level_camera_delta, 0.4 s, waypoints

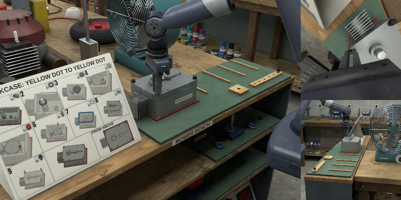R 22 525 1046, 0 100 -1, -32 1 95, 13. Base. Camera 653, 0 48 88, 100 0 0

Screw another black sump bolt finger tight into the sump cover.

R500500500501504500496 B500500500
